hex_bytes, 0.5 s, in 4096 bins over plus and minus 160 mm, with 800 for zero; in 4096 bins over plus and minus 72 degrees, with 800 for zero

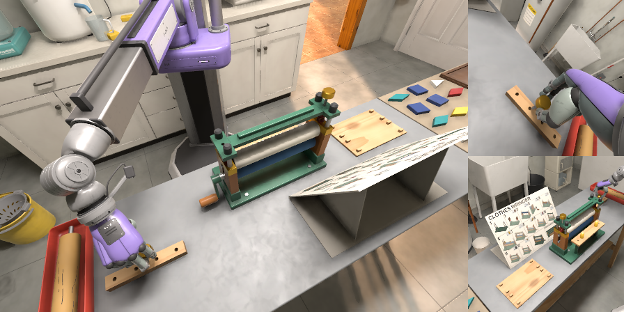R -240 494 147, 0 100 1, 64 1 -77, 24, tips 15 27 122, 25 65 123, 6 66 123, -8 29 65, -17 31 57. Base. Camera 586, -6 76 65, 100 7 0

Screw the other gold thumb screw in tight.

8587EC5DA8058007DBE72800800800800800800800800800800800800800800800800800800
